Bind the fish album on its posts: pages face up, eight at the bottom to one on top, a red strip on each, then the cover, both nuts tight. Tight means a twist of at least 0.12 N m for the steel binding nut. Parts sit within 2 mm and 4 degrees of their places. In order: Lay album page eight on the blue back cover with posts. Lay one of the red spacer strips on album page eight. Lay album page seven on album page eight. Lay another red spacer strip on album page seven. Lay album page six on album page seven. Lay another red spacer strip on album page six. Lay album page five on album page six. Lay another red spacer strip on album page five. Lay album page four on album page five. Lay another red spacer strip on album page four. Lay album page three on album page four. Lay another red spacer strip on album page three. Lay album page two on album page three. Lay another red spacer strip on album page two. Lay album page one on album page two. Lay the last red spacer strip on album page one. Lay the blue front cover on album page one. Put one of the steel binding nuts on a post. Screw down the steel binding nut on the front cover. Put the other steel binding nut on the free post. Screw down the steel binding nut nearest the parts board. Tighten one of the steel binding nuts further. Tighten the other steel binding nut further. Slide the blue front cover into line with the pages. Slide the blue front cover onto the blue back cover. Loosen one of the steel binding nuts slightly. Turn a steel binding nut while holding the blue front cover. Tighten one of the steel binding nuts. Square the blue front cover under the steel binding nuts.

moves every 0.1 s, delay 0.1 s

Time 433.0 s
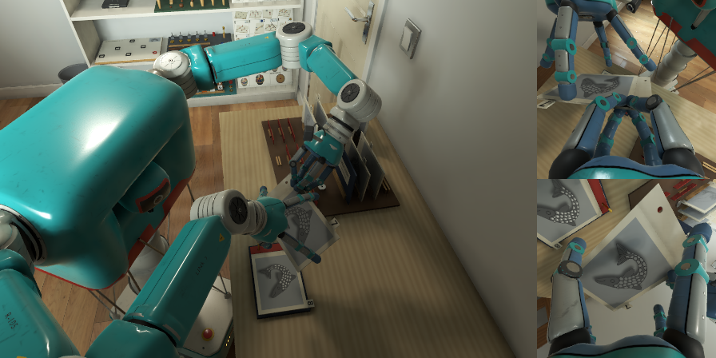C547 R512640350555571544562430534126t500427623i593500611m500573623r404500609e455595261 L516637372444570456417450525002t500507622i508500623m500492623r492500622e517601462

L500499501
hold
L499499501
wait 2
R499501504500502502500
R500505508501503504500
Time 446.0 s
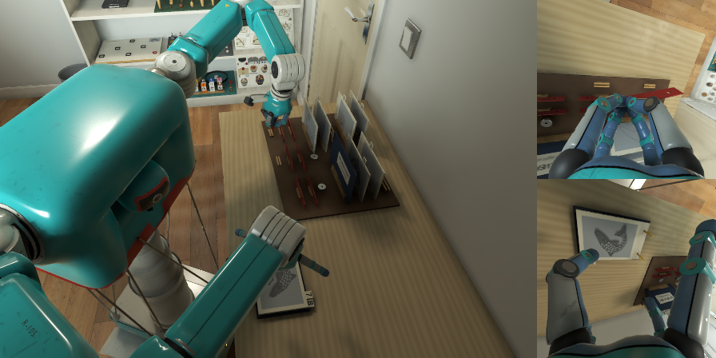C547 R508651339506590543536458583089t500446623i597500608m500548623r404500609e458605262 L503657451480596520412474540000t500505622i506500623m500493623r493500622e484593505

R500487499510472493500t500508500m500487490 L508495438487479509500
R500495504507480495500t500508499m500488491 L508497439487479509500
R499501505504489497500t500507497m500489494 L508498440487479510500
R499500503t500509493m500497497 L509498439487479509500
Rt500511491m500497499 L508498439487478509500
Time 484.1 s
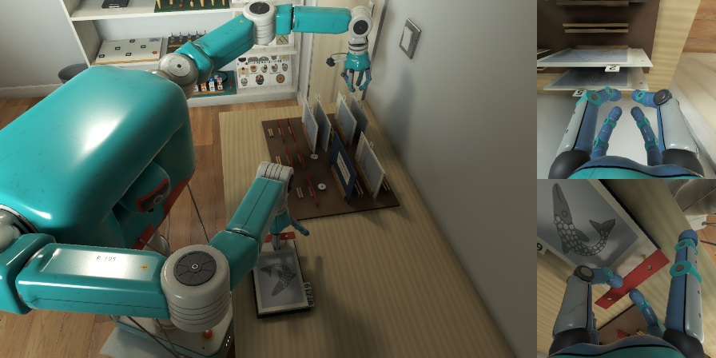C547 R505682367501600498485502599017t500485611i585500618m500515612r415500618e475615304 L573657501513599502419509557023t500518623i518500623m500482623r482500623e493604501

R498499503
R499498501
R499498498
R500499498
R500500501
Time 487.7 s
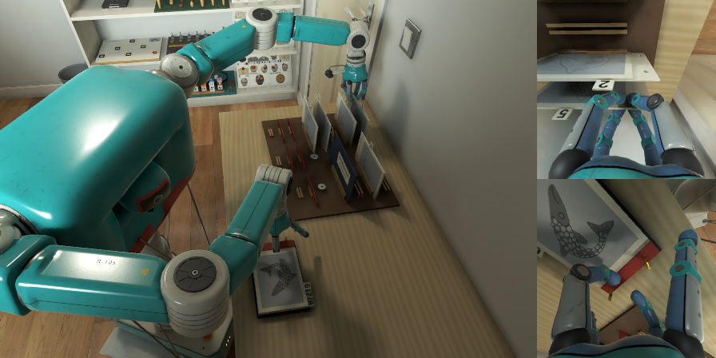C547 R504680367502600501488500599027t500479612i585500617m500519611r415500617e475617303 L572668502512599502419508557008t500511624i511500624m500489624r488500624e494608501

R500459486516521495500t500499500i505500496m500503500r495500496 L498480500t500495497i491500495m500510495r508500496
R500462481520527494500t500493500i504500497m500509500r496500497 L497464499t500485491i478500485m500523485r520500486
R500460480521530493500t500490505i504500496m500516509r496500496 L497449500t500477484i467500474m500533473r529500475
R500460481522530493500t500478511i505500495m500523511r495500495 L496442500t500476482i466500470m500534470r532500472
R500461481522531493500t500474510m500526509 L496441500t500477483i467500471m500533471r530500474
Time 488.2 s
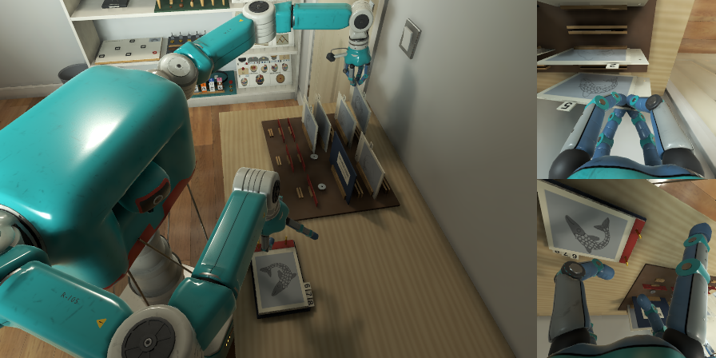C547 R505658359520594529531466589052t500468615i593500612m500534617r407500612e469608280 L572650502512599502419508557003t500508622i509500623m500492623r492500622e493603501

R501463481522531493500t500474506m500527504 L495443497499500501500
R502466485522530493500t500473502i503500497m500524502r497500497 L493450492499499502500t500478484
R506476490519526494500t500481500i505500495m500519500 L489466480499498504500i467500472e501487494
R508485495515520495500r495500495 L486482467497497506500e499490497
R507493499509512497500t500496499 L482494458496496508500
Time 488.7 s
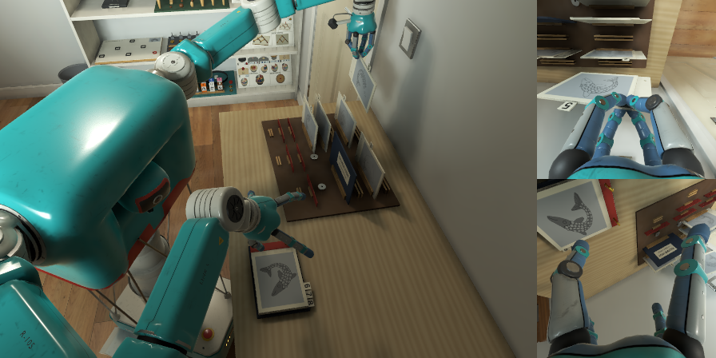C547 R508641351551574543561433543126t500429624i593500612m500571624r408500612e457609261 L568626495507600500417506555002t500508622i508500623m500492623r492500622e494594497

R504498501504505499500i503500497 L480501453496495509500
Ri503500497r497500497 L479503450496495510500
R500499501500501500500r497500497 L479504449495495510500
Rt500501500 L479504450495495510500
L479503451495495510500
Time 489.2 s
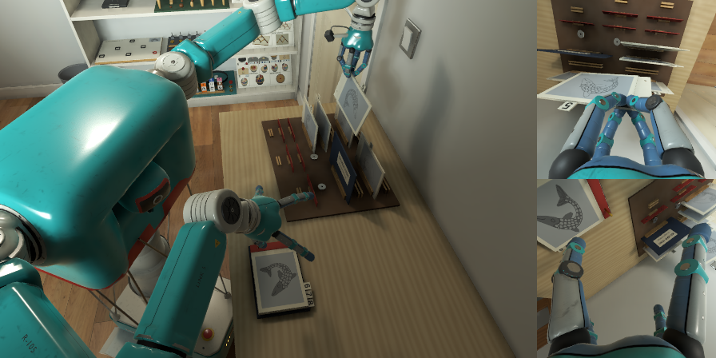C547 R510641351556571543563430534126t500427623i593500612m500573623r407500612e457611260 L557627468491599493412495547002t500508622i508500623m500492623r492500622e496594496

L479503450495495510500
L479503450495494509500e509503491
L479503450496494509500e510502489
R499498500 L479503450495495510500e512505487
L479503450495495510500e512505486
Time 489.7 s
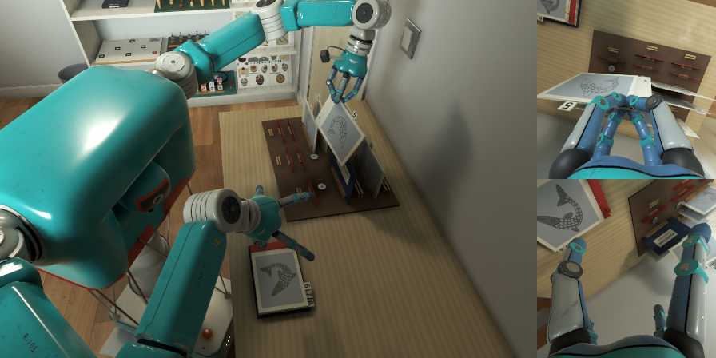C547 R510641351556571543563430534126t500428623i593500612m500573623r407500612e457611261 L545630440474595483409483539002t500508622i508500623m500492623r492500622e501597491

L479504451496495510500
L479503450495495509500
L479503450495495509500
L479503451495495509500
L479503450495495510500
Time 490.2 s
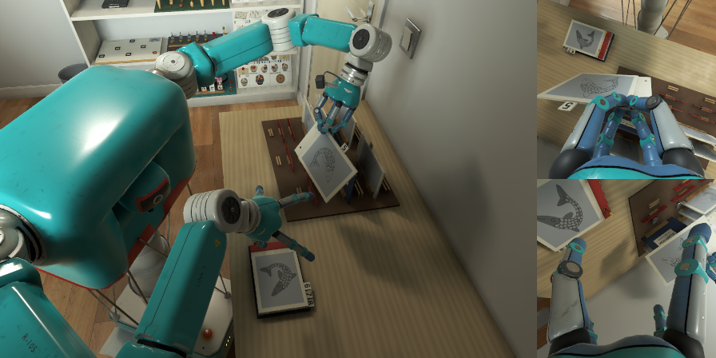C547 R510641351556571543563430534126t500428623i593500612m500573623r407500612e457611260 L534633411460587472410469532002t500508622i508500623m500492623r492500622e508600482

L479503450495495510500m501533471e511507479
L479504451496495509500m501533471
L479504451496495509500m501533471
L480503452495494509500i467500471m501533471
L483503460496495507500t501478484m502533471
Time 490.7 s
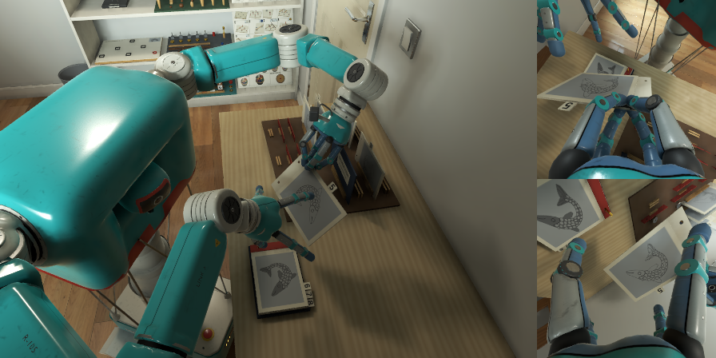C547 R510641351556571543563430534126t500428623i593500612m500573623r407500612e457611260 L522636383448576461415455527002t500508622i508500623m500492623r492500622e515605469

L486502469497497506500t501478484m502533471
L492501482t501478484m502533471
L497499494499499501500t501478484m502533471
L499498499499499500500t501478484m502533470
Lt501478484m502533470
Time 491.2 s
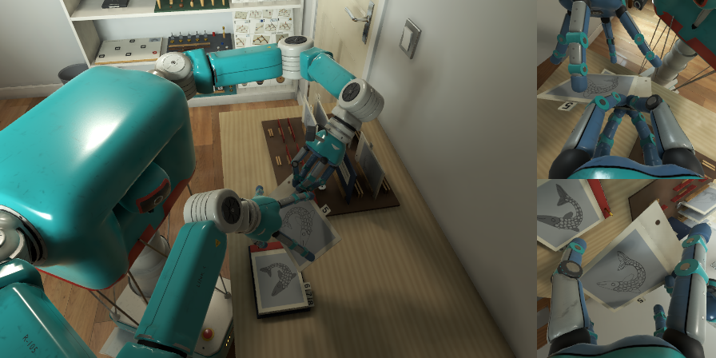C547 R510641351556571543563430534126t500428623i593500612m500573623r407500612e457611260 L517637371445571456417450524002t500508622i508500623m500492623r492500622e518609461

L499499501t501478484m502533470
Lt501478484m502533470
R500499501 Lt501478484m502533470
R504501502501501503500 Lt501479484m502533470
R508503504502503505500e505499506 Lt501479484m502533470
R511506506502503504500 Lt501479484m502533470
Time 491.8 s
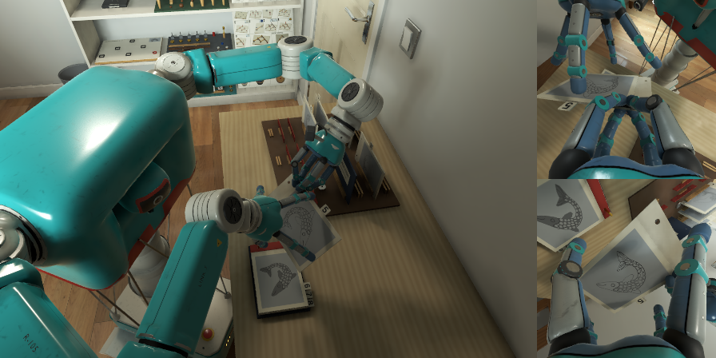C547 R511641351555572543564431533126t500428623i593500612m500573623r407500612e457611261 L517637371445571456417450524002t500508622i508500623m500492623r492500622e518609461

R510508507501501503500t500504500m500496500 Lt501479485m502533471
R507508506t500505500m500495500 Lt501479485m502533471
R503504504t500505500m500495500 Lt501479485m502533471
Rt500504500m500496500 Lt501479485m502533471
R499499500t500504500m500496500 Lt501479485m502533471
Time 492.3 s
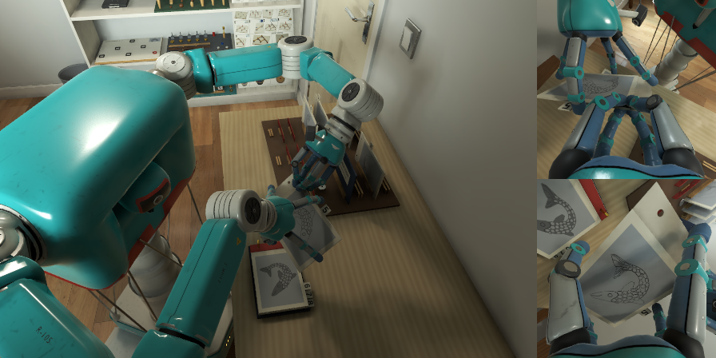C547 R516645354552574543569434530122t500432623i593500612m500568623r407500612e460613265 L517637371445571456417450524002t500508622i508500623m500492623r492500622e518609461

Rm500496500 Lt501479485m502533471
Rt500503500m500496500 Lt501479485m502533471
Rm500496500 Lt501479485m502533471
Rt500503500m500501500 Lt501479485m502533471
Rt500501501i503500497m500496501r497500497 Lt501479485m502533471
Rt500502501i501500499m500493502r499500499 Lt501479485m503533471r530499475
Rt500503501i499500501m500491502r501500500 Lt501479485m503533471
Ri499500501m500493501r501500501 Lt501479485m503533471
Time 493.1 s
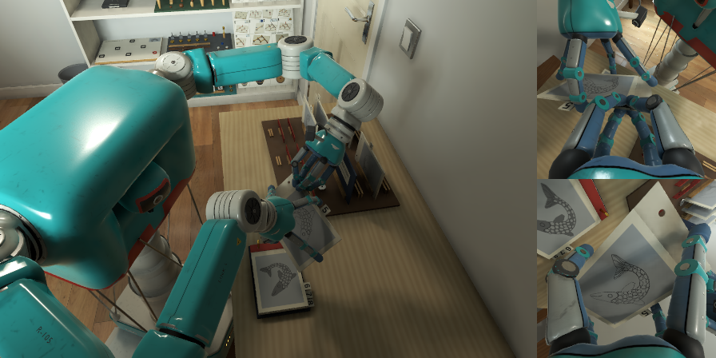C547 R516645354552574543569434530113t500437624i592500612m500563624r408500612e460613265 L517637371445571456417450524002t500508622i508500623m500492623r492500622e518609461

Ri499500501 Lt501479485m503533471r530499475
Rr499500500 L499498500t501479485m503534470r530499475
Lt501484489i473499479m502527479r524499482
Lt500494497i490500494m501510494r509500495
Rr502500501 Lt500501500i501500500m500499500r499500500
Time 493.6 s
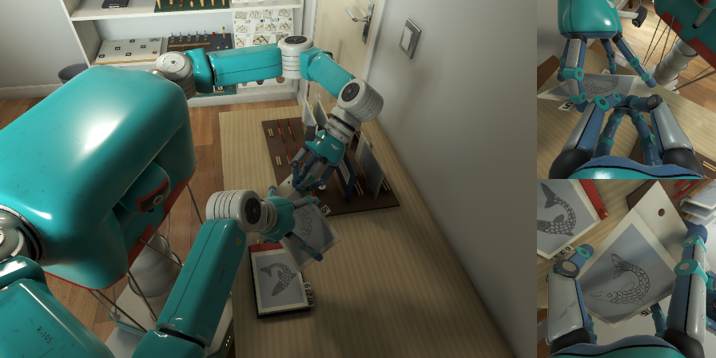C547 R516645354552574543569434530112t500437624i591500613m500562624r410500614e460613265 L517637371445571456417450524002t500508622i508500623m500492623r492500622e518609461

Rr503500502 Lt500502500i502500500m500498500r498500500
Lt500503500i503500500m500497500r497500500
Ri499500501r504500502 Lt500504500i504500500m500496500r496500500
Lt500508500i509500500m500490499r491500500
Lt500508500m500490499
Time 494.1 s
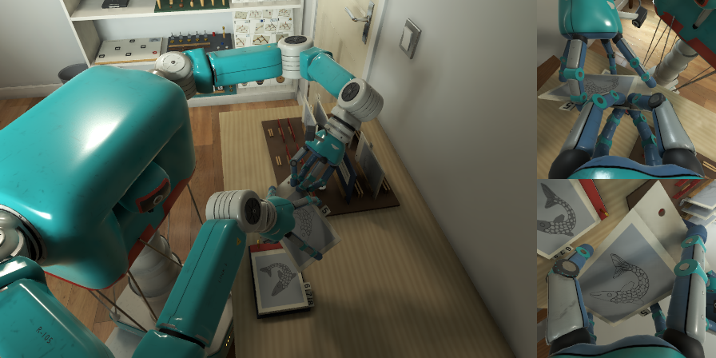C547 R516646354552574543569434530112t500437624i590500614m500562624r413500616e460613265 L517637371445570456417450524011t500512623i512500623m500488623r489500623e518609461

Lt500504500i505500500m500494500
hold
L500498501
L503493504m500501500
L508487509
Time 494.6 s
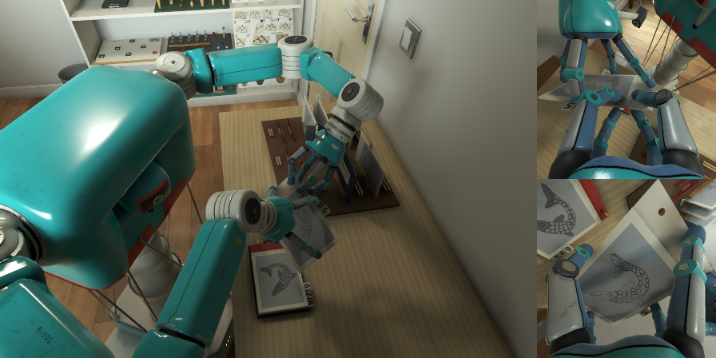C547 R516646354552574543569434530112t500437624i590500614m500562624r416500617e460613265 L517637371445570456417450524025t500519623i519500623m500480623r481500623e518609461

L513482520502503498500
R499499500500501500500 L516481532505505495500
R497503498498502503500 L510493543510509491500e494482514
R493510494495504508500 L501508551514514487500t500498500i498500500m500502500r502500500
R488519489491507515500 L493519553517516484500t500496498i493500497m500507497r506500497
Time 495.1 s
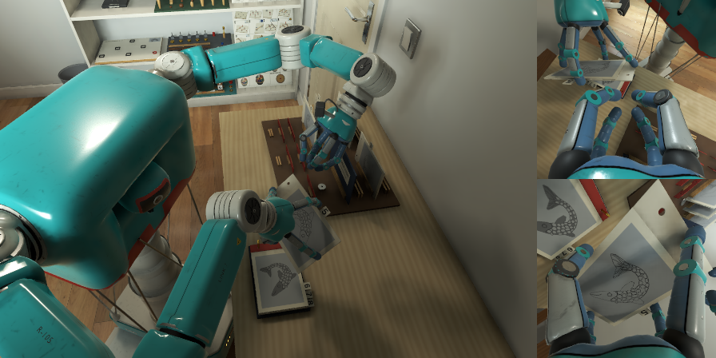C547 R515647353551575542570435530112t500437624i590500614m500562624r416500617e461613265 L524631386447578466415454527024t500519623i519500623m500481623r481500623e516603465

R484528484488509521500 L488526552518517483500t500499500i498500500m500502500r502500500
R481532481486511524500 L487529552518517484500t500495498i491500496m500508496r508500497
R480534480485511525500 L487531553518517484500t500501502i502500502m500498502r499500502
R482536481486510523500 L488538555518517484500t500497499i494500498m500506498r505500498
R484536484487509520500 L489545554517516485500t500503501i505500502m500496502r497500502
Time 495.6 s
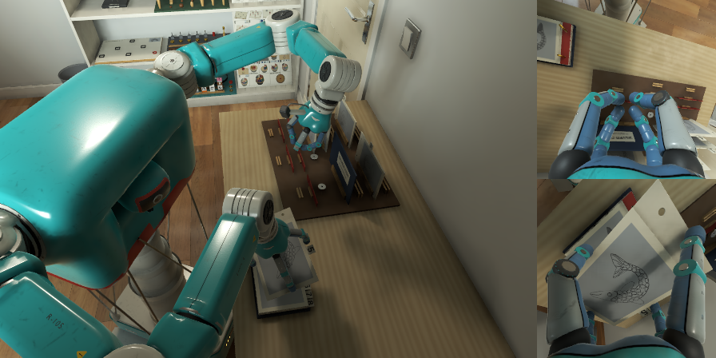C547 R506663344522596516593474525112t500437624i590500614m500562624r416500617e464612270 L519646416471595509415470542014t500514622i512500621m500487621r487500621e509600479

R488530489491507515500 L493551547513512488500e486511523
R493520494495504508500 L498553537509508492500e489513519
R497511497e502505504 L501544525505504496500t500501501i502500501r498500501
R499503500500500501500e501499502 L502530513
R500498501500500500500 L501516505
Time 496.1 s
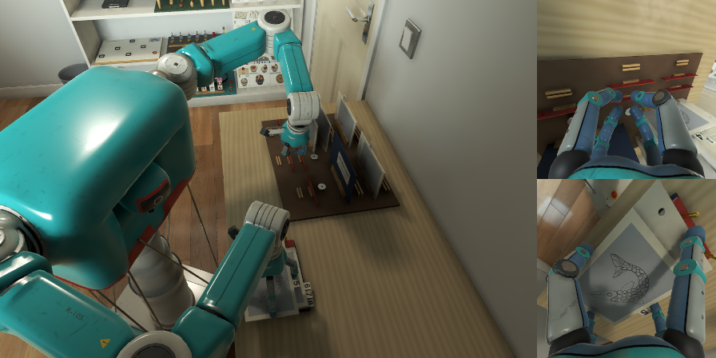C547 R500678338500600500599500517112t500437624i590500614m500562624r416500617e467618275 L517673439493594533419475553020t500517623i517500623m500484623r484500623e503606491

R499498500 L500506502
hold
hold
hold
R502498503
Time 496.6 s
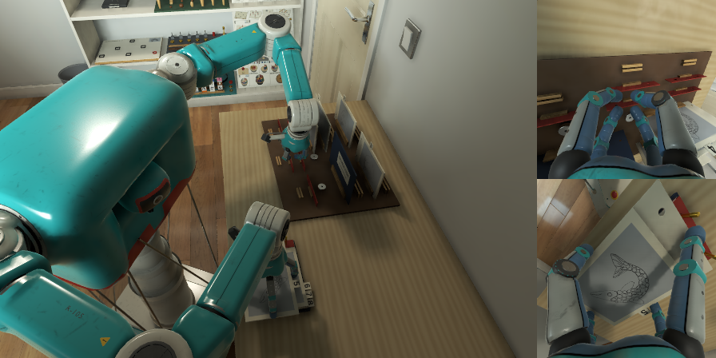C547 R500678338500600500599500517112t500437624i590500614m500562624r416500617e467617275 L518678441493594533419475553020t500517623i517500623m500483623r484500623e503608491

R504499507
R507500513499500500500
R510501516498500499500
R511500516498499499500
R509500514498499500500
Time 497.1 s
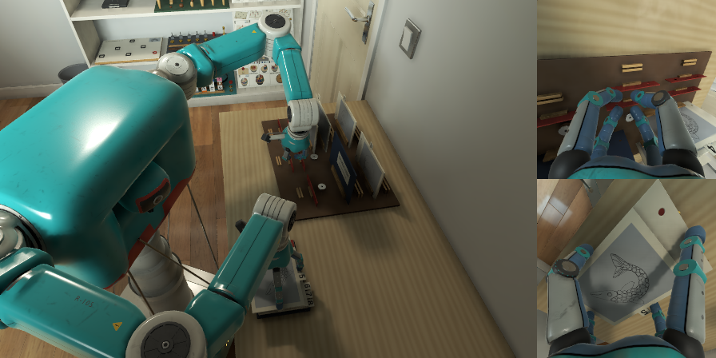C547 R505679344500600499599500517112t500437624i590500614m500562624r416500617e469618281 L518678441493594533419475553020t500517623i517500623m500483623r484500623e503608491

R505499509
R502499504
R500499500500500499500
R498500499 L499498500
R498500501
